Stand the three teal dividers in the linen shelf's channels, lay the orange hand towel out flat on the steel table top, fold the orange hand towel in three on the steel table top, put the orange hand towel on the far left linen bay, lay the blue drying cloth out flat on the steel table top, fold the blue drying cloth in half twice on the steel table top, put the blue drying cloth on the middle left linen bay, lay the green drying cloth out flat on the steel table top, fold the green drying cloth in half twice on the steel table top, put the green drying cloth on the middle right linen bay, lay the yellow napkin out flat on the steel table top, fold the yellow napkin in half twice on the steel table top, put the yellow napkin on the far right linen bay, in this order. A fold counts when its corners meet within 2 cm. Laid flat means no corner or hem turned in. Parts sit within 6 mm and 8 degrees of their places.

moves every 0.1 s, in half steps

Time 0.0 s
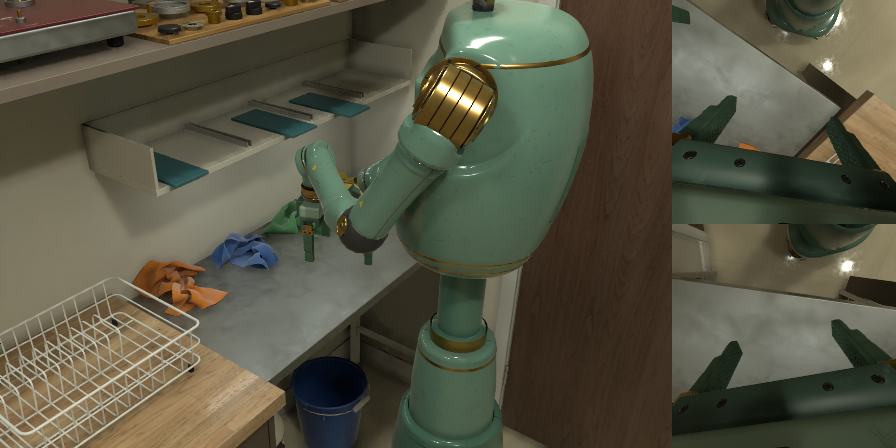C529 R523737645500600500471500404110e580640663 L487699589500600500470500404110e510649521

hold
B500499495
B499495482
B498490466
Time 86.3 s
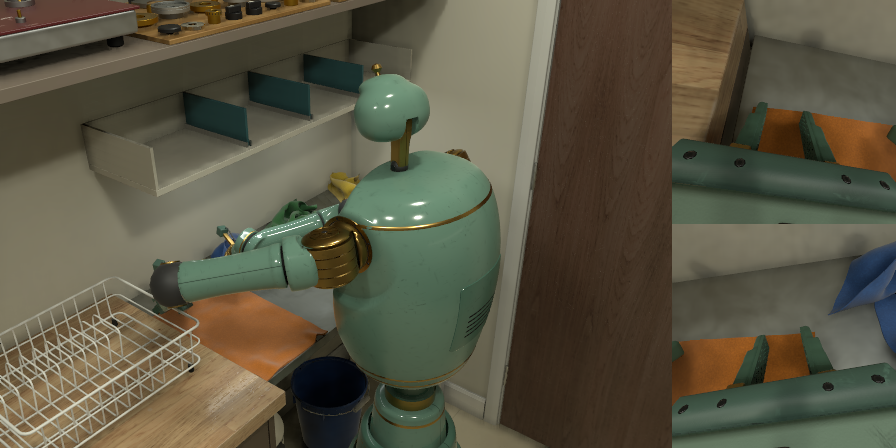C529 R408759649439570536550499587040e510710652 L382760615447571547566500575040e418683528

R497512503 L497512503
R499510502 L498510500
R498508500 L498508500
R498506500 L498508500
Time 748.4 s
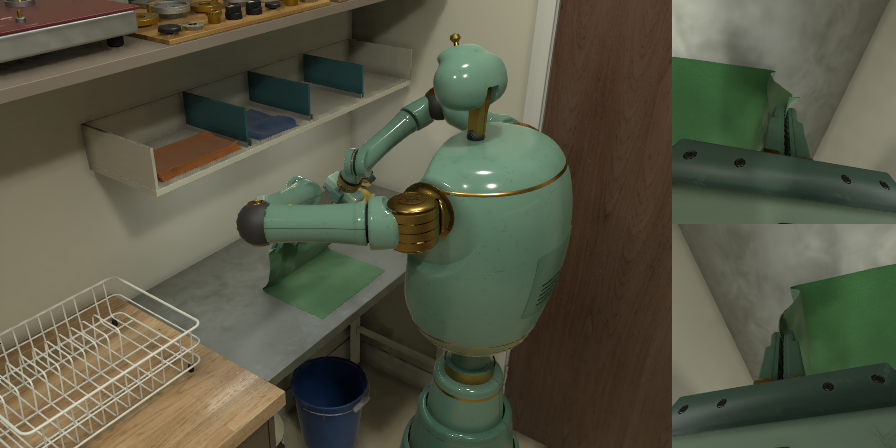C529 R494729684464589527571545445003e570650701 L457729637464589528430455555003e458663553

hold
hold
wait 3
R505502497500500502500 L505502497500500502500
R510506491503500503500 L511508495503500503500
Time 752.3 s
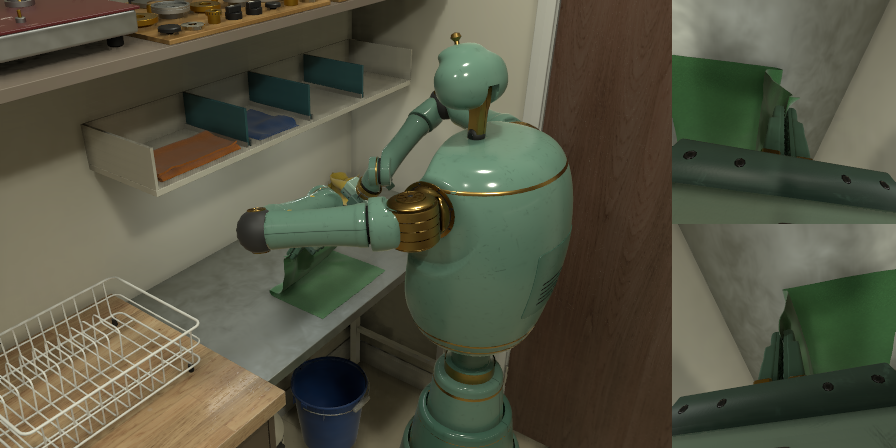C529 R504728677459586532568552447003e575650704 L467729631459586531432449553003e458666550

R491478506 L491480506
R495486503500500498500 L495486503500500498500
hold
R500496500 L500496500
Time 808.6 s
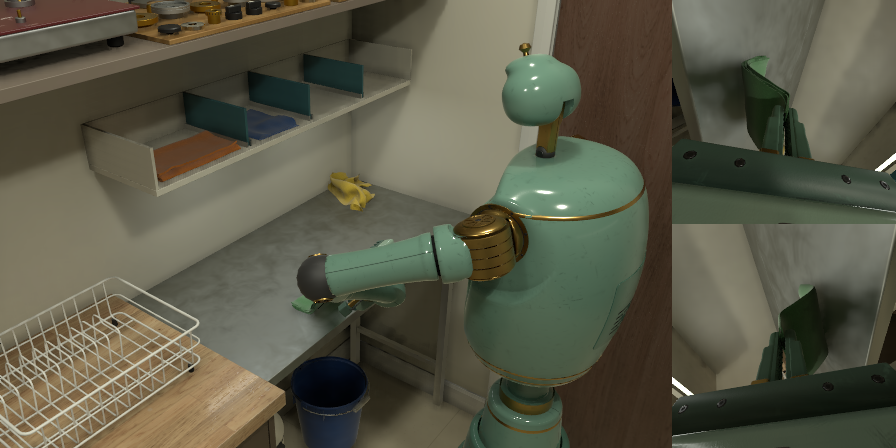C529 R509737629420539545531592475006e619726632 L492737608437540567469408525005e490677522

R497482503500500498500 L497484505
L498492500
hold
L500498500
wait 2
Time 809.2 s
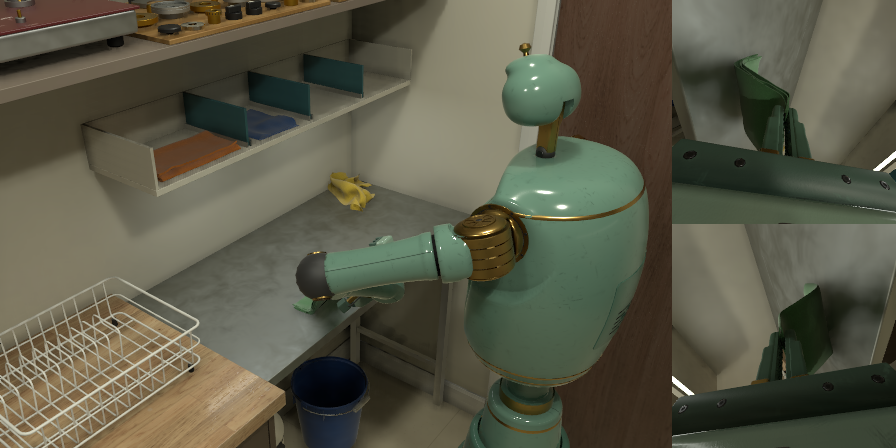C529 R508736629420540545532591475006e618726632 L492735608437540567469408525005e490676522

hold
hold
R499486502 L500486502500500498500
R497470505498500499500 L499472504
R498454507497500497500 L498456509497500497500
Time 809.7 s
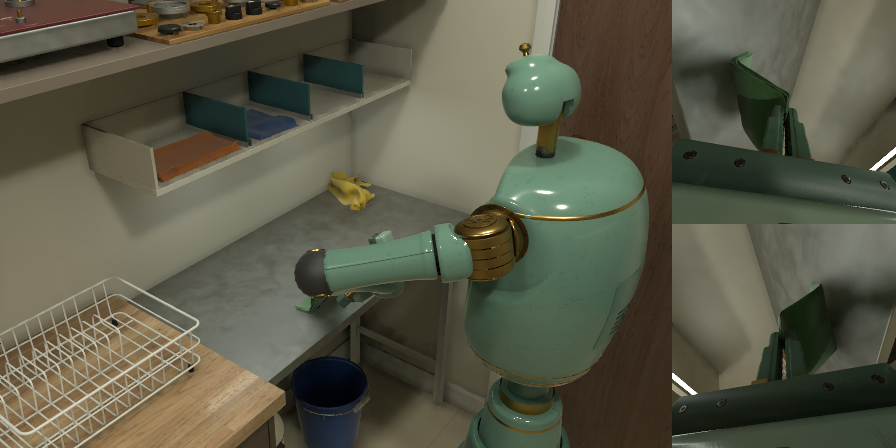C529 R508731630420541544533591474006e617725632 L492731609437541566468409526005e489674522

R498444509497500497500 L499446511497500497500e490460502
R499432511497500497500 L501434512497500497500e491452504
R501426512497500495500 L502428514497500495500e493450504
R504424515497500495500 L504426515497500495500e495450503
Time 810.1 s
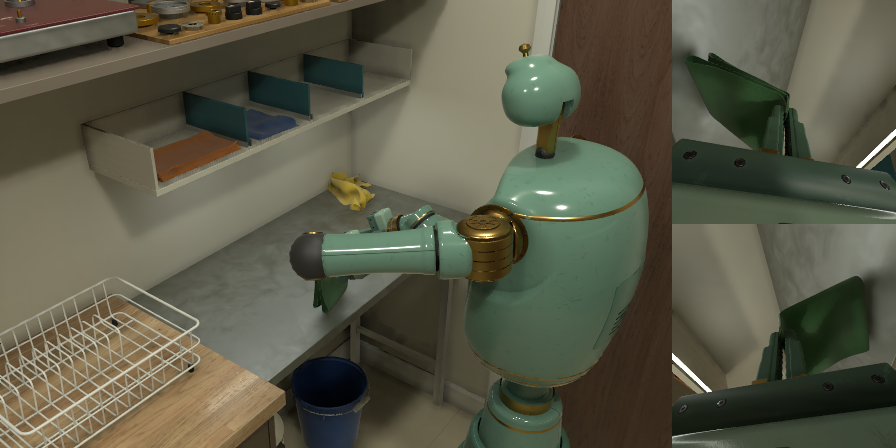C529 R508717633422545543536589472006e612724632 L492717612439545565464411528005e487664522

R504424515497500497500 L506426515497500497500e497452505
R506424515500502500500 L510426514498500500500e500458508
R509424512503502503500 L512426515501500504500e501462510
R514424513505500505500 L512426515505500505500e501464512
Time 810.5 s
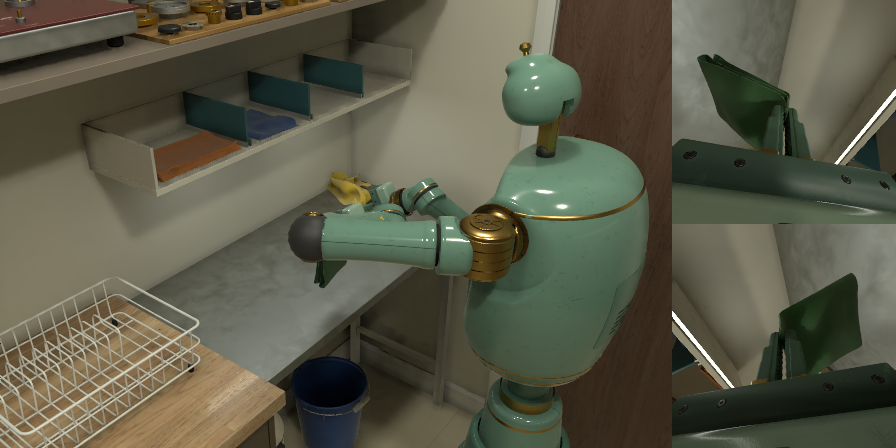C529 R509700636422544544535589473006e606721631 L494701615439544565465411528005e487655523

R514424513503500505500 L515424517505500505500
R515422517503500505500e472484503 L513420517503500505500
R515422519506500507500 L513420519504500507500
R516424523506502507500 L516422521506500507500
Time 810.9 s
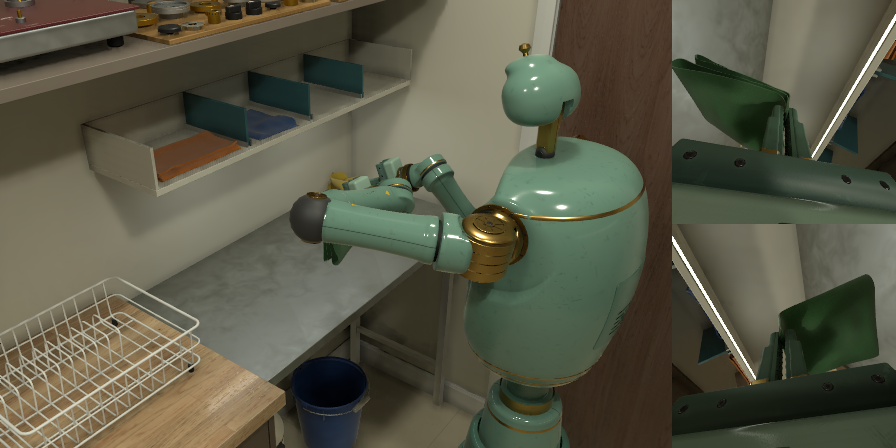C529 R512685639420540544532592476006e600718632 L496686619437540567469409526005e488646527

R516424523503502505500 L518424522505498505500
R518424522503500505500 L519426524503500505500
R521428524505500505500 L521426526503500505500e517454527
R521428526505500505500 L521422526505500505500e519452524
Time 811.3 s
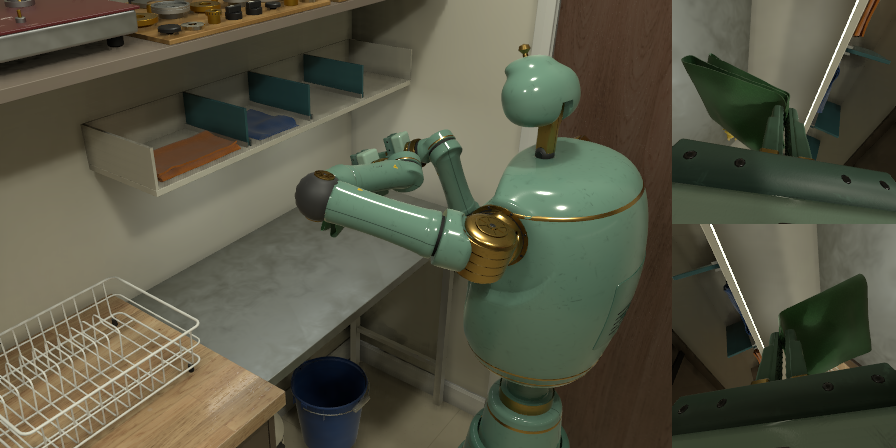C529 R516668645418535546528594479006e593714632 L501668625435535568472406522005e490637532

R521426526503500505500 L521424524505500505500e517456518
R521424524504500507500 L520424522506500507500
R521426524506502507500 L522428523504500507500
R519426526506502507500 L521426526506500507500
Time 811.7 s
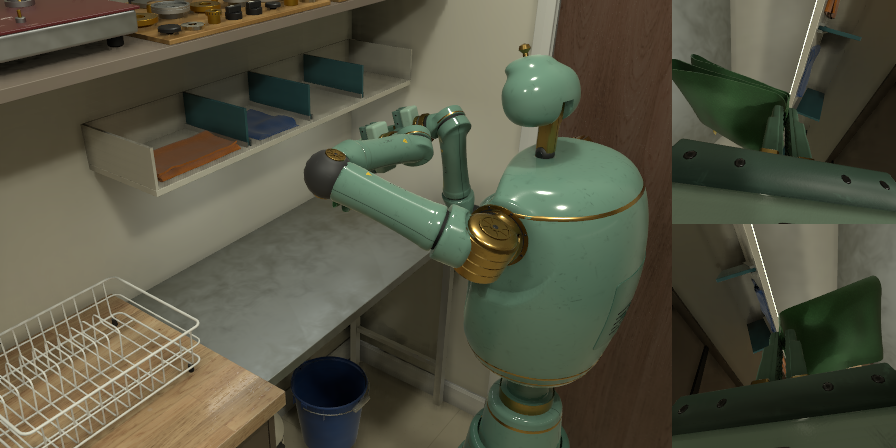C529 R521651651417530547524595482006e585706632 L505652630434530569477405519005e495628536

R519430526506500507500 L521428526506500507500
R521430524506500507500 L519428526506500507500
R522428521506500507500 L520426528506500507500
R521426524506500507500 L521424526506500507500
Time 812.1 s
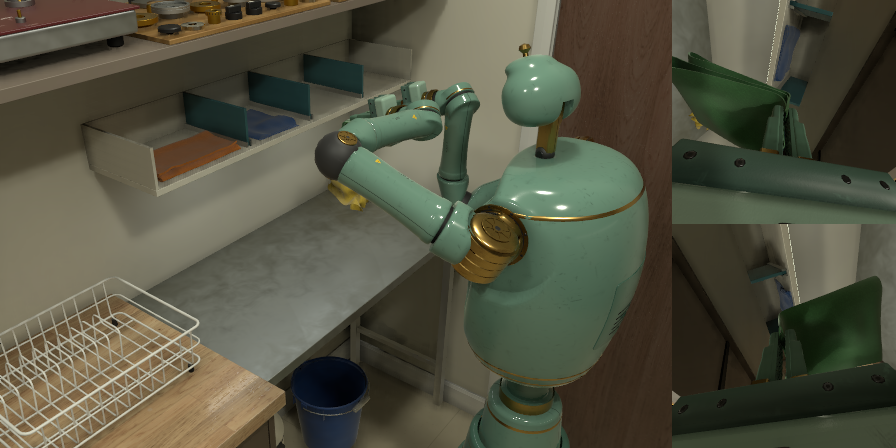C529 R525636656415524548519597486006e577697633 L509636636433524570481403515005e500621541

R521424526506502507500 L524426521506500507500
R521424526504502507500 L524426523506502509500
R521426526506500507500 L525428527506502509500
R521434524506500507500 L523434525506500507500e532470519
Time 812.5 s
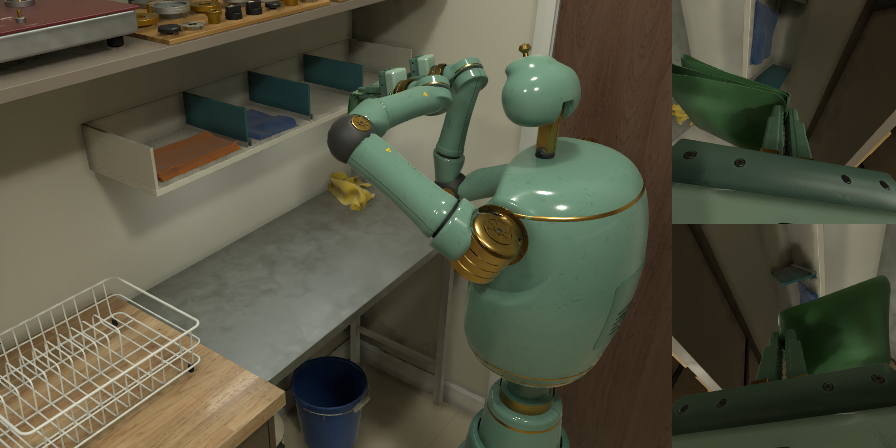C529 R528622661415519548515598489006e571684636 L513622641432518571486402512005e506615545

R520446522504502507500 L521442524505500505500
R517456516503502505500 L517454518503500505500
R513468511503500503500 L511470512503500503500
R508482506 L505484505
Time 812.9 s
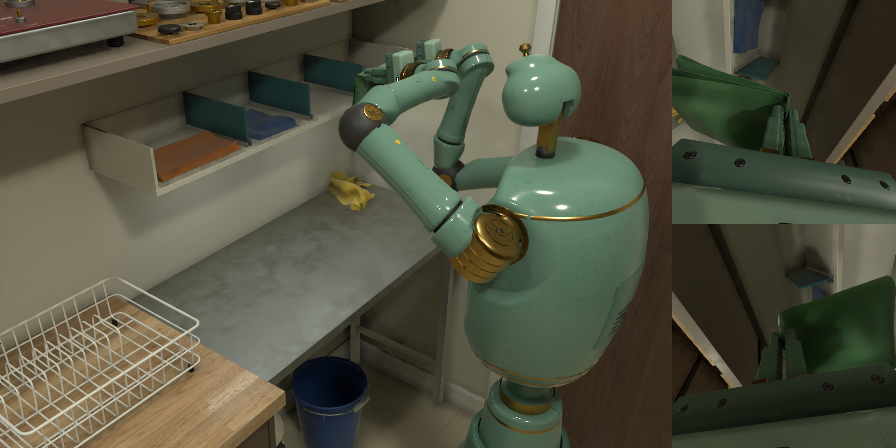C529 R532612665414514549512599491006e569676638 L517612645431514571489401509005e511611549

R502492501
hold
hold
R502500500500500502500 L500498500
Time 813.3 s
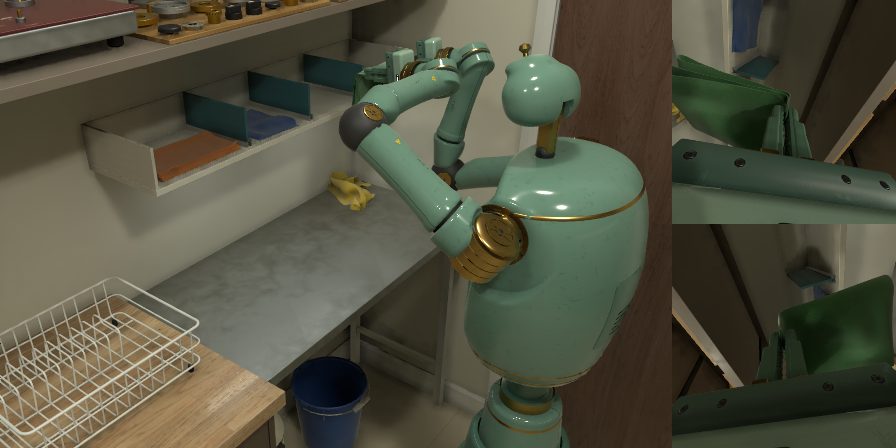C529 R532612665414514549511599491006e569675638 L517612645431514571489401509005e511610549

hold
hold
R500498498502500500490
hold
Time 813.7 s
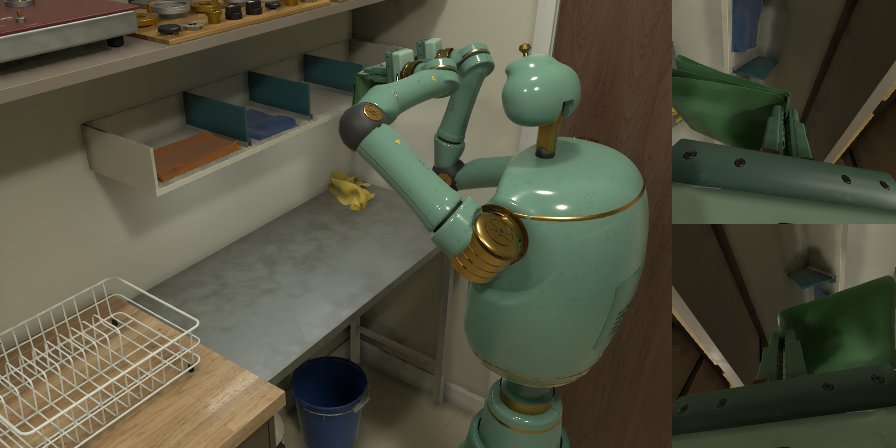C529 R532612665414514549511599492005e570676639 L517612646431514571489401509005e511610549

R502498500500500500500
R502500500
hold
hold
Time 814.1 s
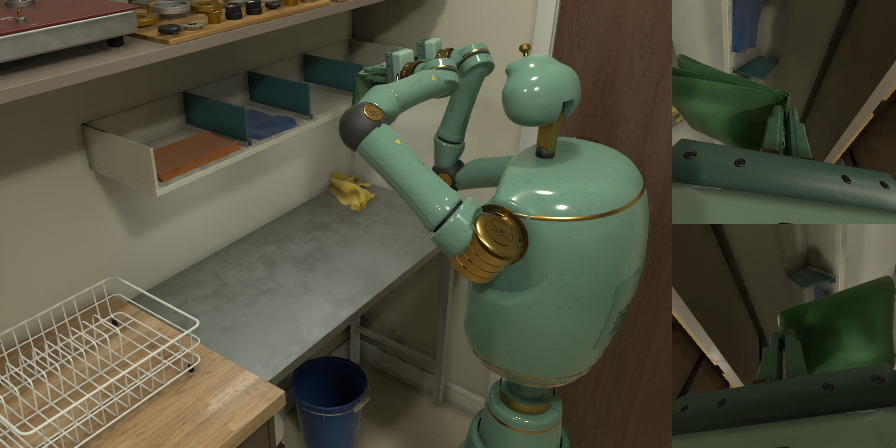C529 R532612666414514549511599492005e570676639 L517612646431514571489401509005e511610549

hold
hold
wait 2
B501499500
B504497500
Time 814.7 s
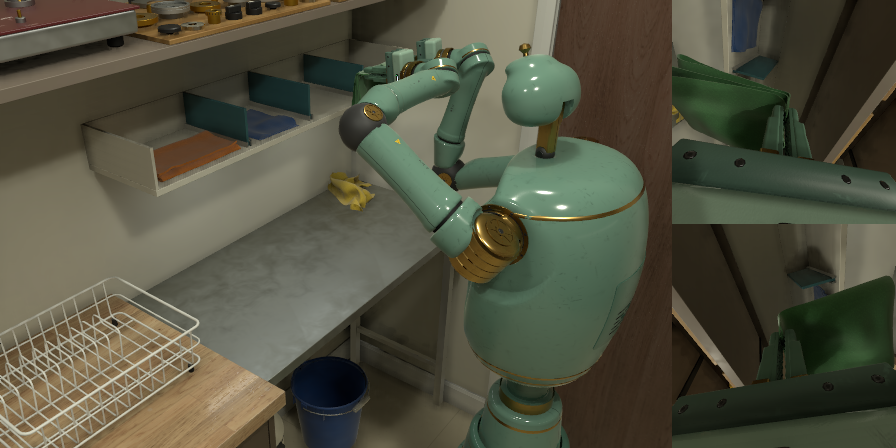C529 R532612666414514549511599492005e570676639 L517612646431514571489401509005e511610549

B508494500
B511492500
B514491500
B516489499
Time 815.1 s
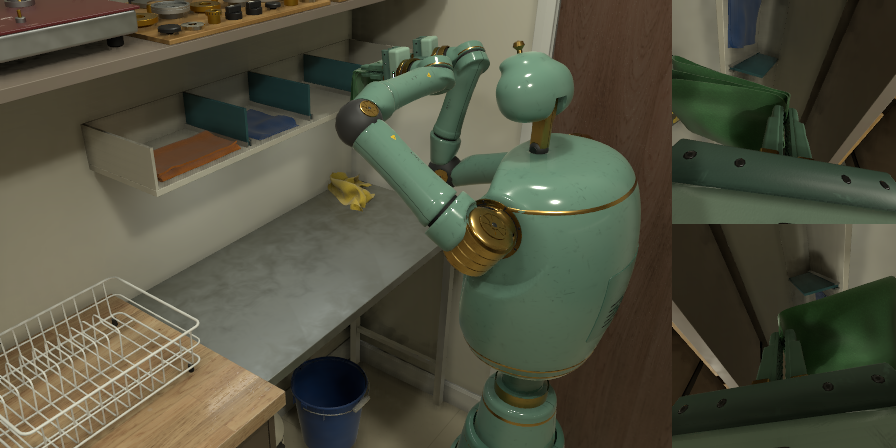C529 R530612672414514549511599492005e568676644 L515612652431514571489401509005e509610554

B519487499
B521485500
B523484500
B525483500
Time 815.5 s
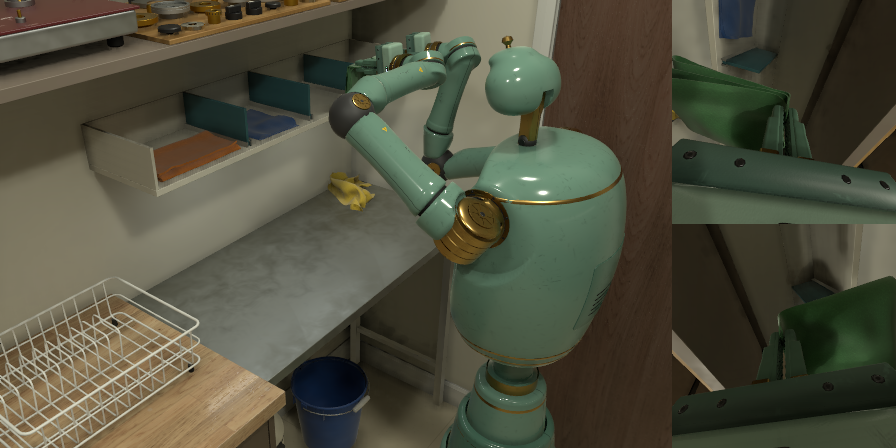C529 R527612683414514549511599492005e565676655 L512612663431514571489401509005e506610565

B526482499
B527481499
B528481500
B528481500
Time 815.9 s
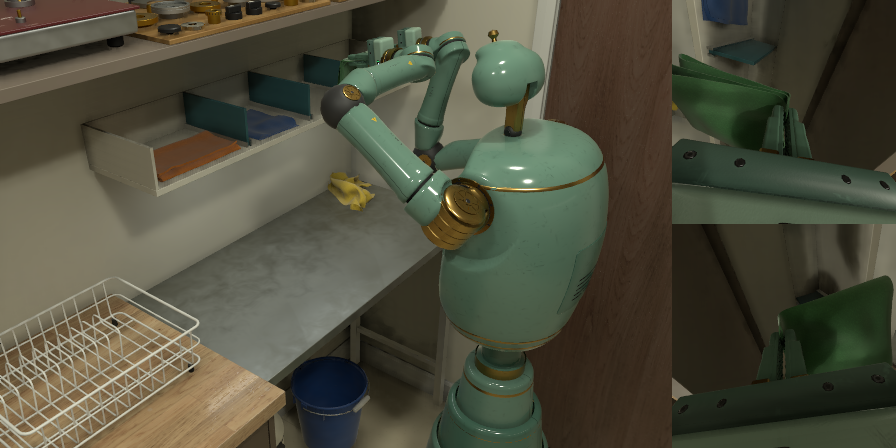C529 R523612697414514550511599492005e561676668 L507612677431514571489401509005e502610579

B527481499
B527482499
L503498497 B526482500
B525483500
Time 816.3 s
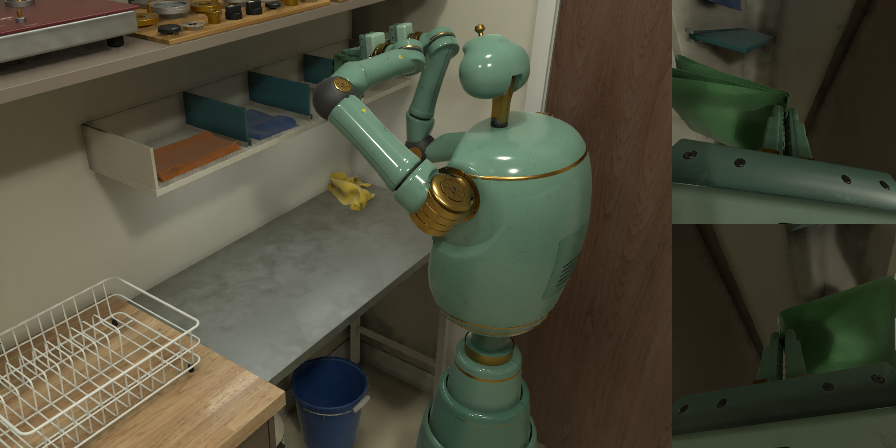C529 R518612710414514550511599492005e557676682 L503612690431514571489401509005e497610592

B524484500
B521485500
B519486500
B517488499
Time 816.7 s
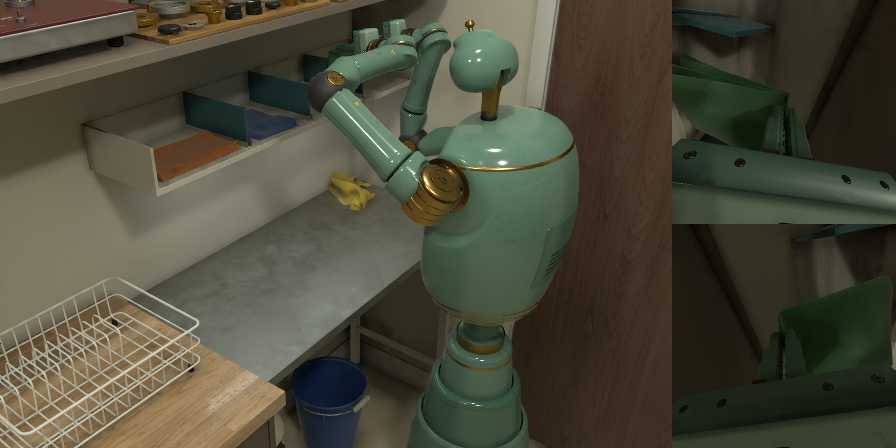C529 R515612721414514550511599492005e553676693 L500612701431514572489401509005e494610603

B514490499
B511492500
B509495500
B506497500
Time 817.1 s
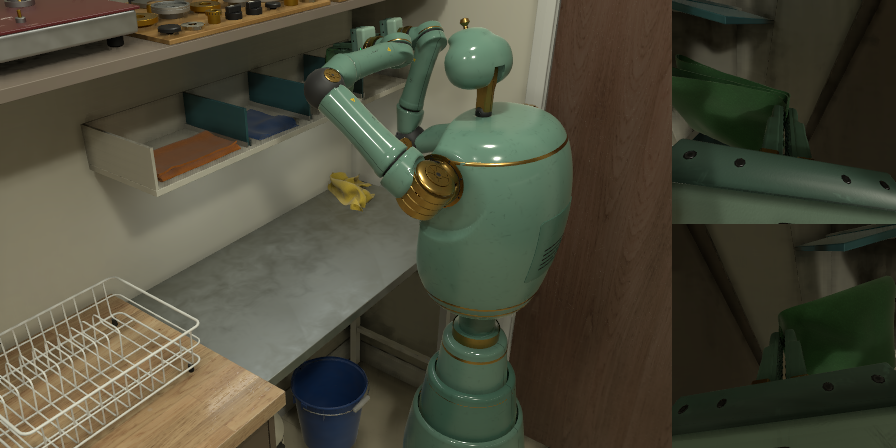C529 R514612726414514550511599492005e551676699 L499612706432514572489401509005e492610609

hold
hold
hold
hold
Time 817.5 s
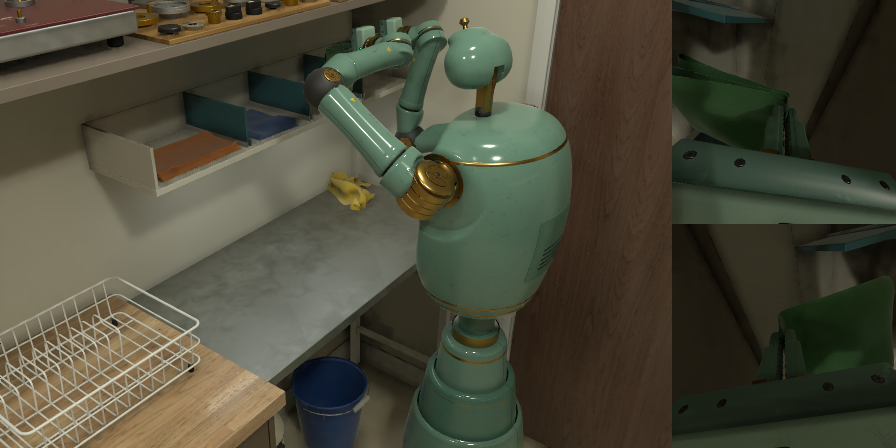C529 R514612726414514550511599492005e551676700 L498612706432514572489401509005e492610610

hold
hold
hold
hold
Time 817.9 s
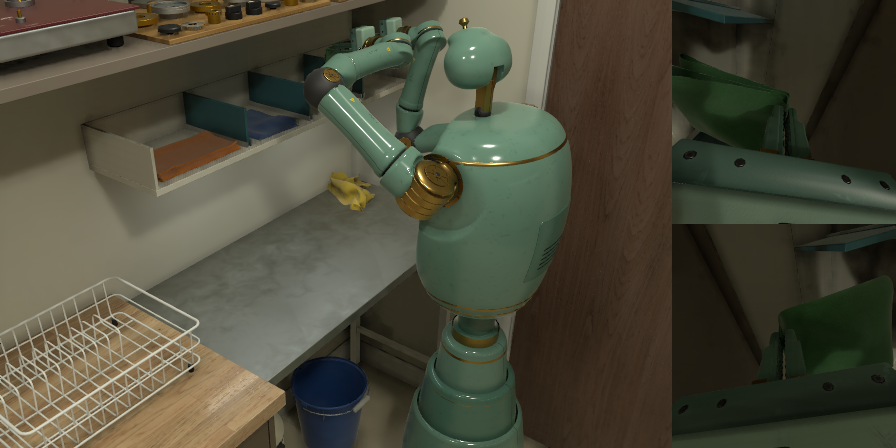C529 R514612727414514550511599492005e551676700 L498612707432514572489401509005e492610610

hold
hold
hold
hold
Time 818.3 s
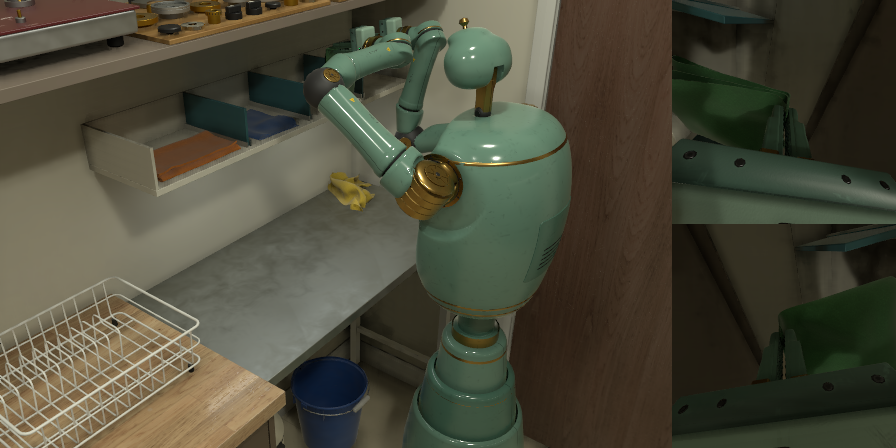C529 R514612727414514550511599492005e551676700 L498612707432514572489401509005e492610610

hold
hold
hold
hold
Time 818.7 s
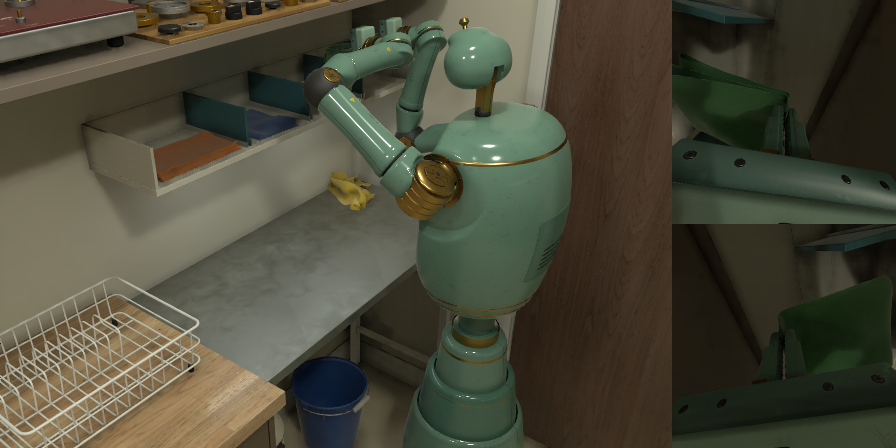C529 R514612727414514550511599492005e551676700 L498612707432514572489401509005e492610610

R495498503 L495500503
R490500509 L488500509
R483500515 L481500515
R476500521500500502500 L476502519500500502500
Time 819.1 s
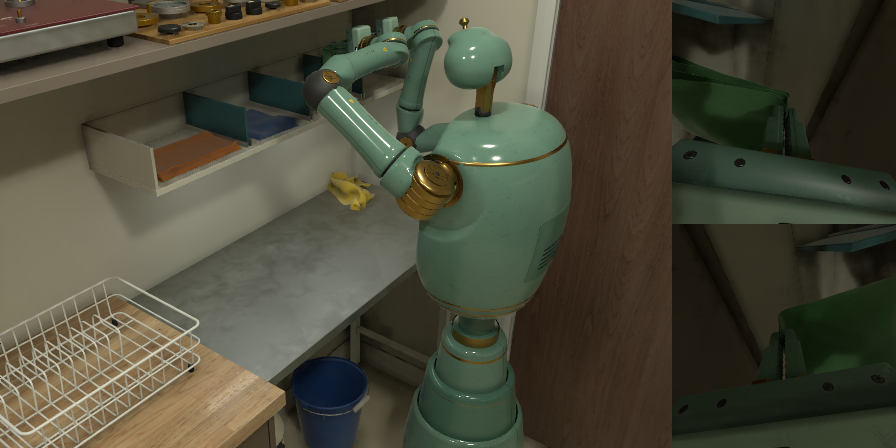C529 R511612729414514550511599491005e553676702 L495612709431514572489401509005e491612611

R471500524 L471502522
R467500525503498503500 L469500522502500501500
R467500525 L469498524
R469500524 L469500524
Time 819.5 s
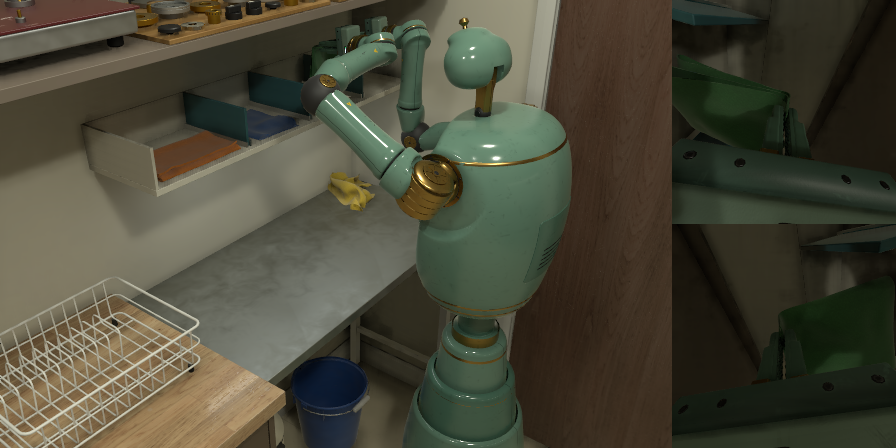C529 R503612735414513550510599492005e557677709 L488612714431513571490401508005e490615612

R469500524 L467500525500500502500
R469500524503500503500 L465500525
R469500524 L465500525502500501500
R470500526 L467500523503500503500
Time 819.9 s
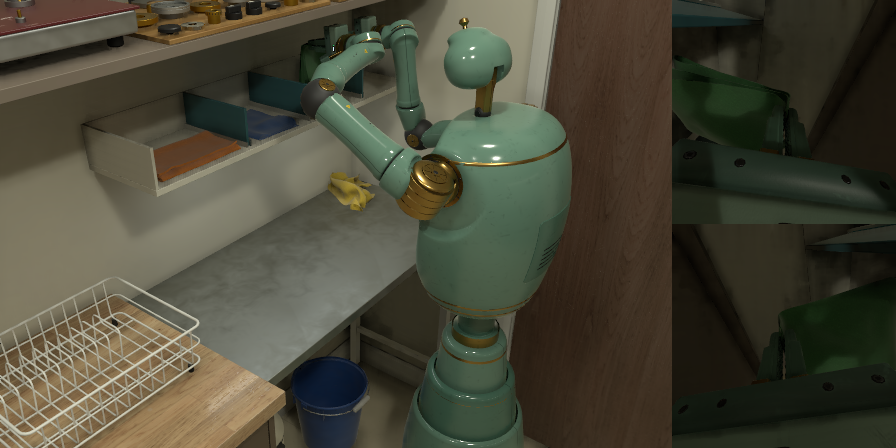C529 R496613740414511550509599493005e560677713 L480612720431512571491401507005e490618615

R468500527500500502500 L469500522
R468502527 L469500524
R470502526 L467500525e507504513
R470500526 L467502525502500501500
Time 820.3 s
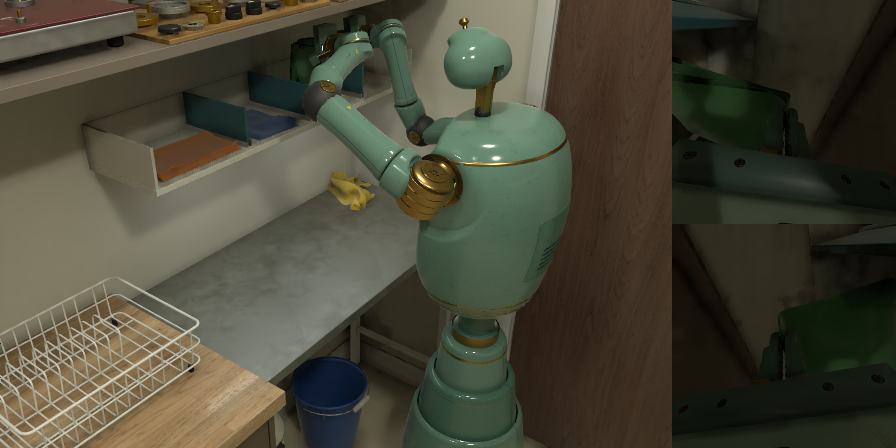C529 R488613746414511550509599493005e561675716 L472613726431511571492401507005e491620618

R470498526502500501500 L469502524
R469500524503500503500 L469502524
R469502524 L469500524
R469500524 L471500524500500502500
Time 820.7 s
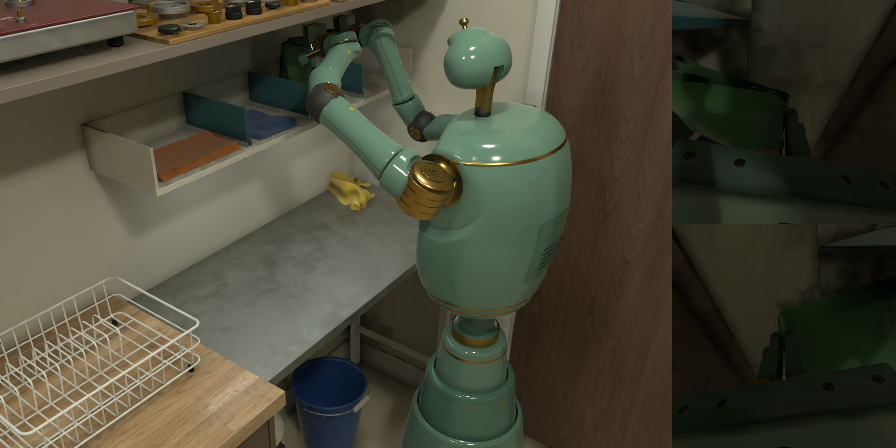C529 R481613752414510550508600494005e562672718 L465613731431510571492401506005e493623621

R469500524 L469502524
R471500524 L469502524
R472500522 L469500524
R476502519 L474498521502500501500
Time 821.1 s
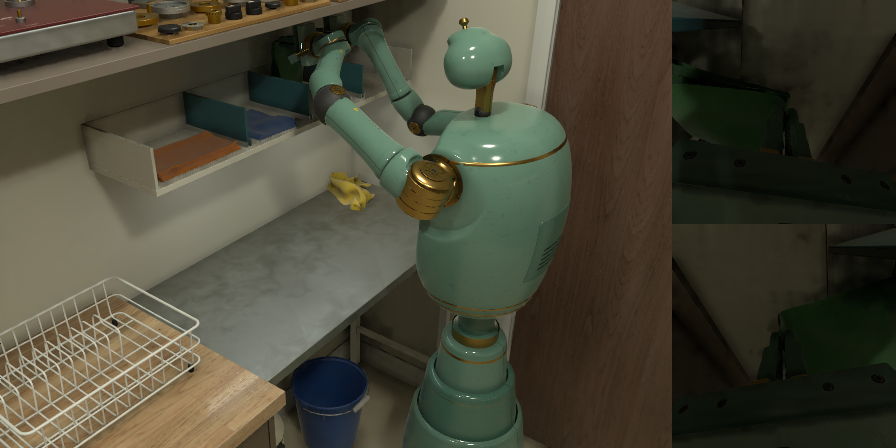C529 R474614758414509550508600494005e562668719 L458614737431510571493400506005e496625627

R483500513500500502500 L481500515
R490498509 L485500508
R495500503
L500498500
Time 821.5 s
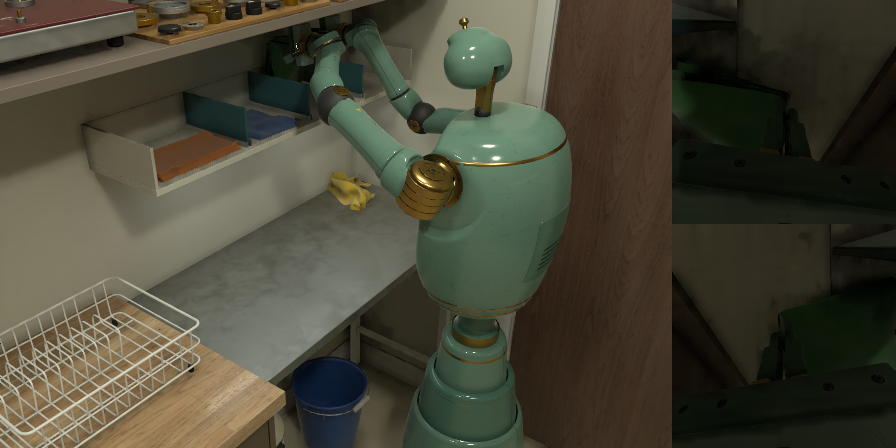C529 R472614760414509550507600494005e561667719 L456614739430509571493400506005e498627629

L502498500
R501498498
R501498498
hold
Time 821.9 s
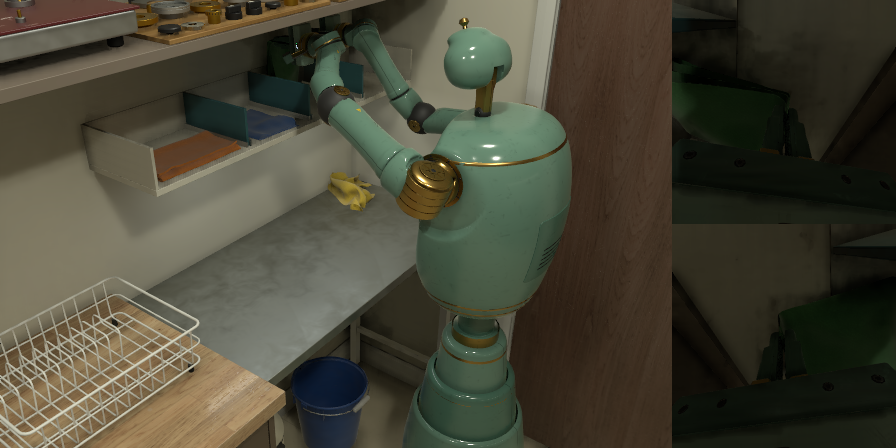C529 R472614759414509550507600494005e561667719 L456614739430509571493400506005e499627629

hold
hold
hold
hold
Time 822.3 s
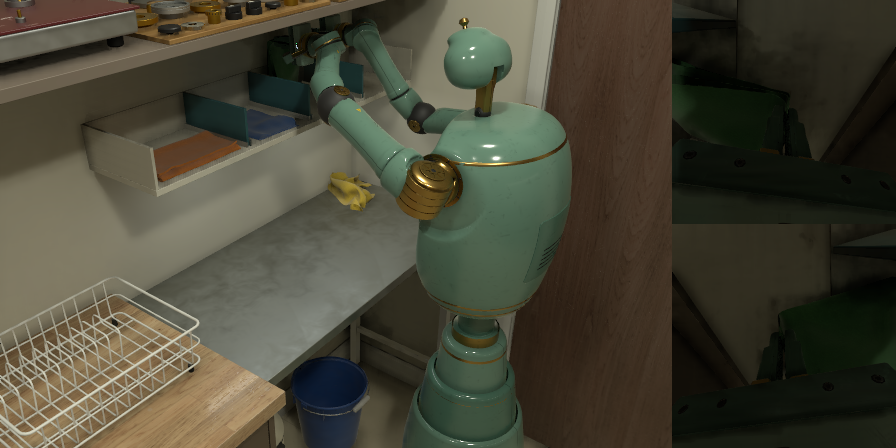C529 R472614759414509550507600494005e561667719 L456614739430509571493400506005e499627629

hold
hold
hold
R503502497500500500500 L503502497500500498500
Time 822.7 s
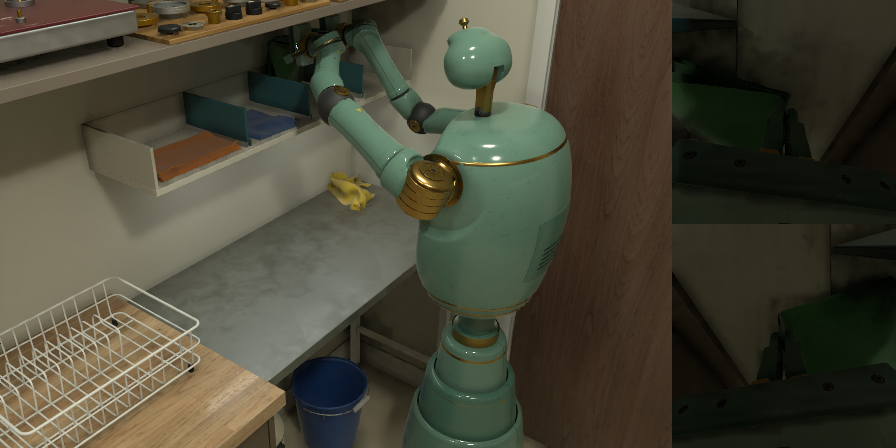C529 R472614759414509550507600494005e561667719 L456614739430509571493400506005e499627629

R505508495499500496500 L505508495497500497500
R508514492497500495500 L506514492495500495500
R510516491494500493500 L510516491494500493500
R514516488494500491500 L514518490494500491500
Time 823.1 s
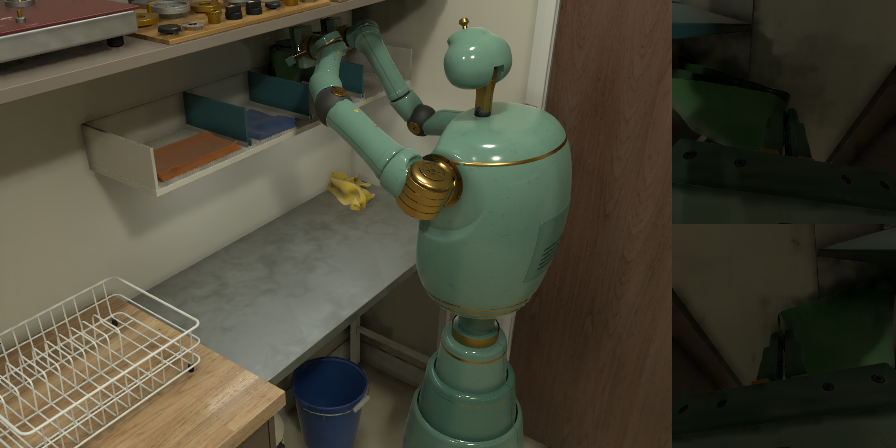C529 R474618758414514549512599491005e561668719 L457618738431515571489401509005e497627628

R517516487493500489500 L517518487492500492500
R519516485491500490500 L519516485491500490500e493490489
R519514485492500492500 L521512484493500489500e495488489
R520510482494500491500 L522510482494500491500
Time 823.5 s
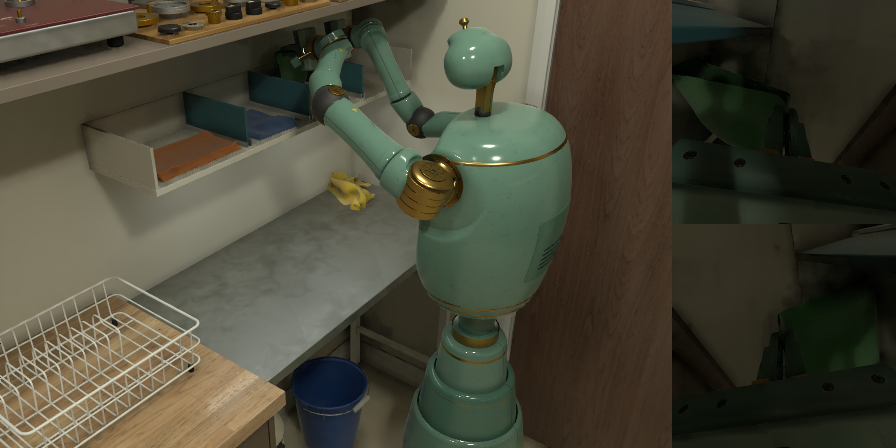C529 R478621755415523548518597486005e561670718 L462621735433523570481403515005e495625626

R520512482493500489500 L522512482491500490500
R519512485491500490500e488500486 L518512483491500490500
R519514487491500490500 L518516483491500490500
R517518487491500490500 L517518485491500490500
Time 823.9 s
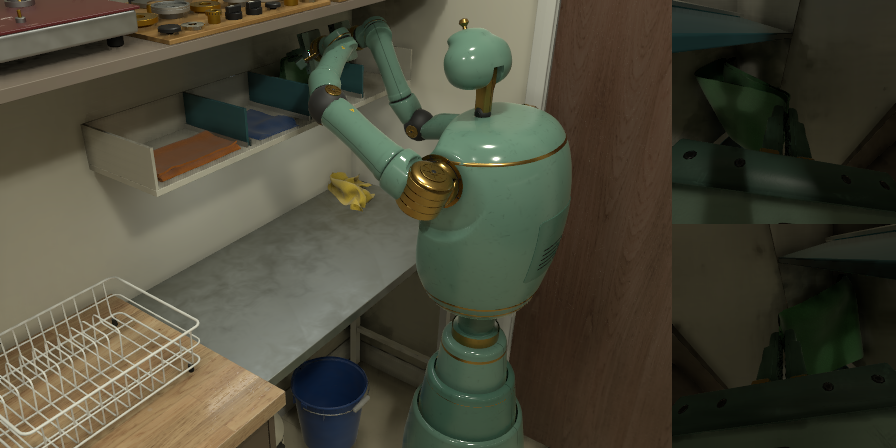C529 R481624752417531547525595481005e559671715 L465624731434532569475405520005e494624624

R514522488491500488500 L514520490491500490500
R512522491491500488500 L511524493491500490500
R511522493493500489500 L509522494493500489500
R506518492494500491500 L507518494494500491500
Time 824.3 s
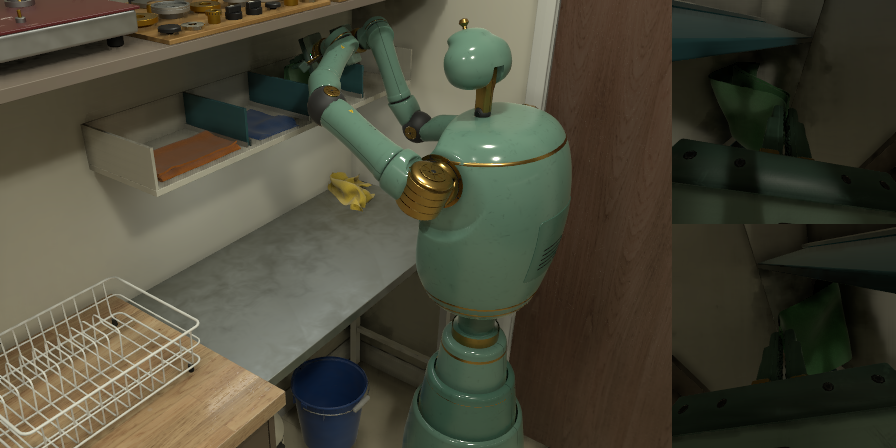C529 R484629750420541544533591475005e558671713 L468629730438541566467409526005e493625623

R503514495 L505514495497500495500
R501506498497500497500 L503506497497500497500
R502502500
hold
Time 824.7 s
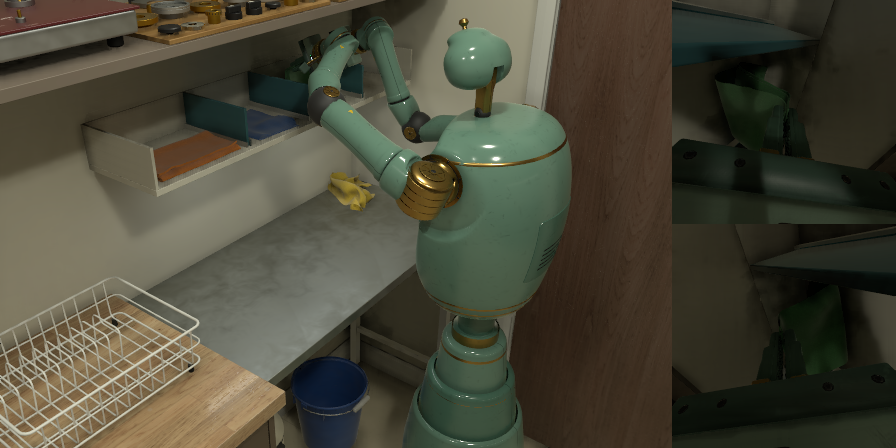C529 R484631750421543544535590473005e557671713 L468631729439544566465410528005e493625624

hold
L500500498
hold
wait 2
R503502497 L503500497
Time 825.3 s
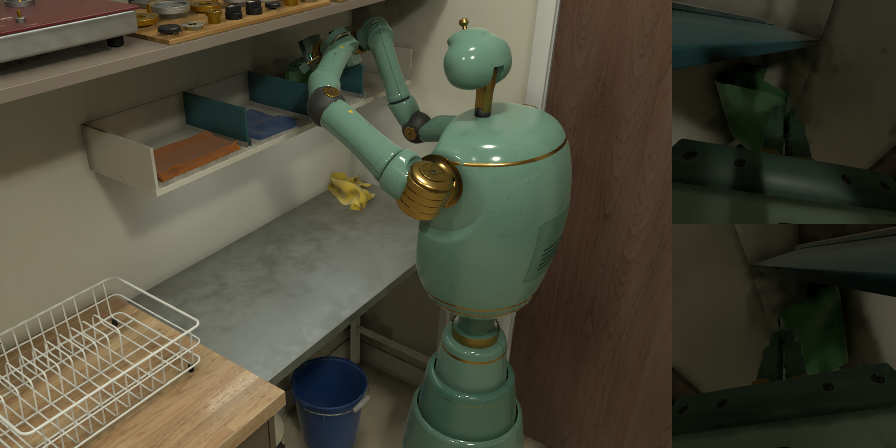C529 R484631750421543544535590473005e557671713 L468631729438544566465410528005e493625624

R505504495 L507504496
R508508492500500498500 L511508493
R512510491 L512512489500498498500
R514512488498500499500 L515514488
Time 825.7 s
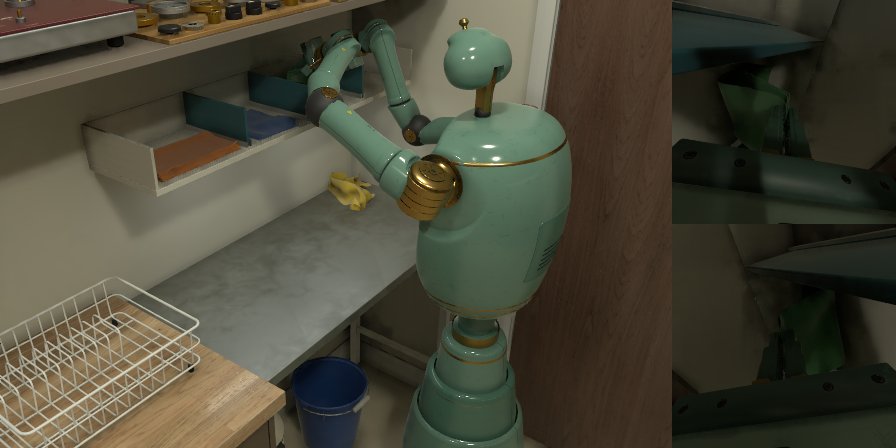C529 R486633749421544544535590473005e558674712 L470633728438544565465410527005e492626622

R514514488498500499500 L515514488498500499500
R514516488 L515514488
R513516486500500498500 L515514488500500498500
R515516486499500496500 L515514488500500498500
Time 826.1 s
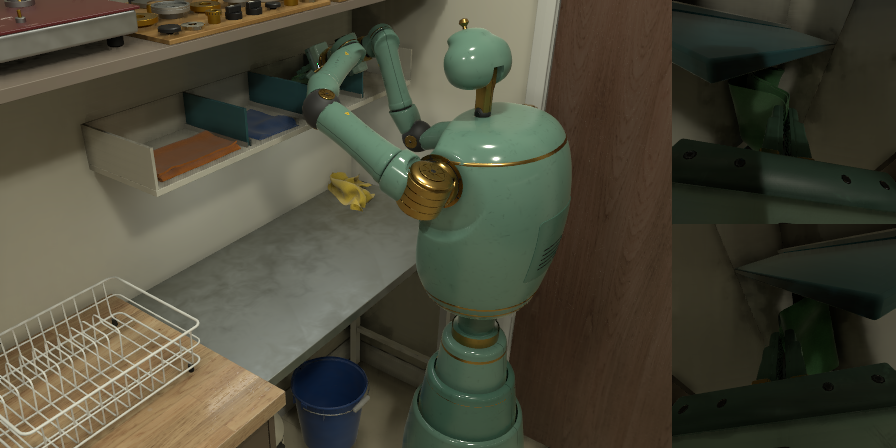C529 R489636746422545543536589472005e558678710 L473636725439545565464411528005e490626621

R514516488497500497500 L515516488498500499500
R514516488 L514516488
R514516488 L514516490
R514516488 L514516490
